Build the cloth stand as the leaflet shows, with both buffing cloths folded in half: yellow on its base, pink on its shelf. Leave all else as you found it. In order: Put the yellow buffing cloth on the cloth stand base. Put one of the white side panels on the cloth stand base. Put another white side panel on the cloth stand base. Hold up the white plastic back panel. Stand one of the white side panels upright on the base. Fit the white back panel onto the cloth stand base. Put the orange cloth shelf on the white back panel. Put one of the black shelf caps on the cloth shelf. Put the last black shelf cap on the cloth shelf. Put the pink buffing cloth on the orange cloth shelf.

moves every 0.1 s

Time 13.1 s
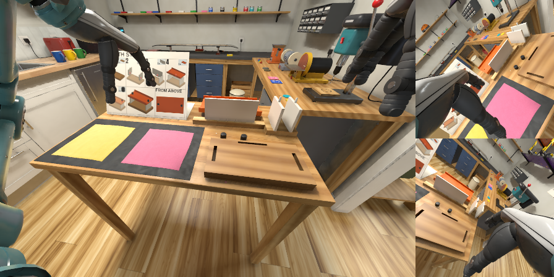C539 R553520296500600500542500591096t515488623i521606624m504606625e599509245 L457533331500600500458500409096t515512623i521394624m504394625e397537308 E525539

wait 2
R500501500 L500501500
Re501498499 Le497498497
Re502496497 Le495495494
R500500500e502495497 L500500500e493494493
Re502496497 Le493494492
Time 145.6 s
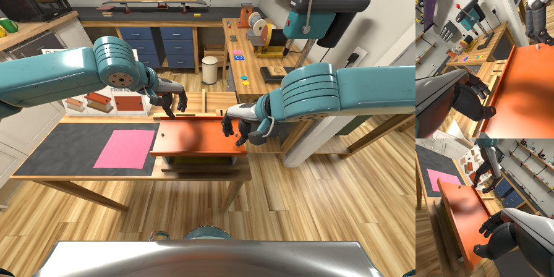C553 R520586312496600494446503584028t515525624i524568625m506568625e609536288 L474585338499600501444501417028t515475625i524432626m506431625e393543290 E500553

R503500508499483502500 L506500494499518499500
R503500508498482502500t500499500m500501500 L505500494500517500500
R502500508498482502500 L506500494500517500500
R502500508499483502500i500501500 L507500494500518500500
R502500508499483502500 L506500493500518500500
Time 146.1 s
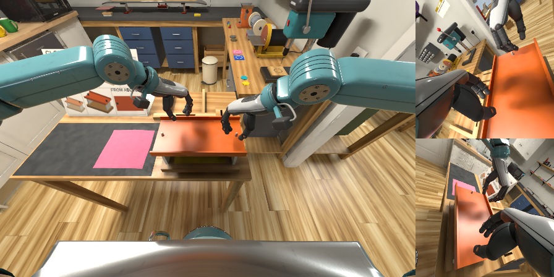C553 R521586316495599490422502563029t515525624i524569625m506569625e613539285 L478585335500600501420500440030t515476625i524431626m506431625e393544289 E500553

R502500507499482502500 L506500492500518500500t500501500i500499500m500499500
R502500507499482502500 L506500493500518500500
R502500508499482502500t500499500m500501500 L507500493499518500500
R502500508499482502500 L507501493499518500500
R502500508499482502500e492504507 L507501493500518500500t500501500e507501505
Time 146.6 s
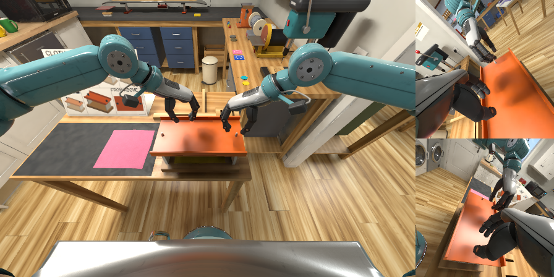C553 R522586320495599486406500534030t515524624i524570625m506570625e611542286 L481586331500600500404500471031t515476624i524430626m506430625e395546291 E500553

R502501507499482501500 L507501493500518500500e507500505
R502501507499483501500t500499500i500501500 L506500493500517500500
R502501508499483502500 L504500495500513500500
R502500508499482502500 L503500497500509500500
R502499507499482502500 L502500498500505500500
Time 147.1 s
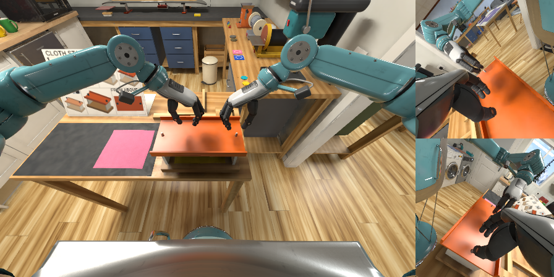C553 R523586324497598483400497501032t515523624i524570625m506570625e605545291 L484586328500600500400500497032t515477624i524430626m506430625e399547294 E500553

R501500507498482502500m500501500 L501500499500503500500
R501500508499483502500
R501500507499485501500
R502500505499488501500
R501500504500491500500
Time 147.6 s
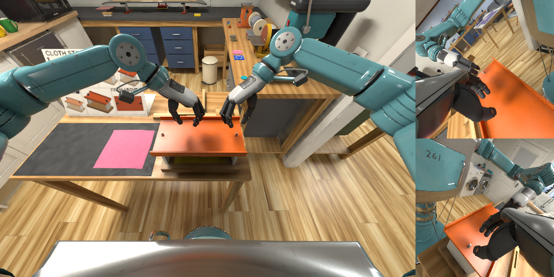C553 R524586327499598479404493472032t515523624i524570625m506571625e596548296 L484586328500600500400500500032t515477624i524430626m506430625e400547294 E500553

R501500502500494500500
R500500501500497500500
R500501501
hold
hold
hold
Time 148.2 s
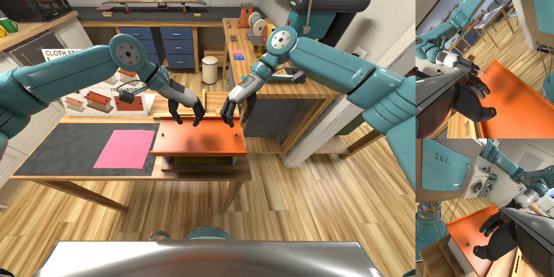C553 R525586328500598479406493467032t515523624i524570625m506571625e594548298 L484586328500600500400500500032t515477624i524430626m506430625e400547294 E500553

B505503500
B516510500
B529519500
B538526500
B543529500
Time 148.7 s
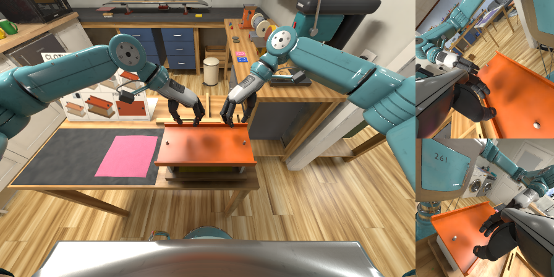C553 R524586328500598479406493467032t515523624i524570625m506571625e594548298 L484586328500600501400500500032t515477624i524430626m506430625e399547294 E500553

B542528500
B536523500
B525516500
B511507500
hold
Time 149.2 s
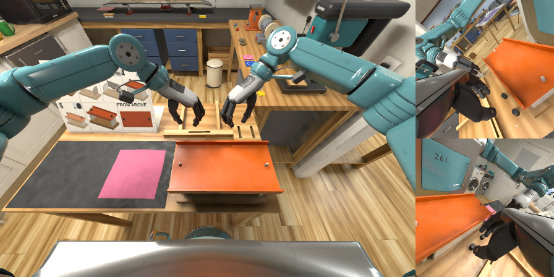C553 R525586328500598479406493467032t515523624i524570625m506571625e594548297 L485586327501600500400501500032t515477624i524430626m506430625e400547293 E500553

hold
hold
hold
hold
hold
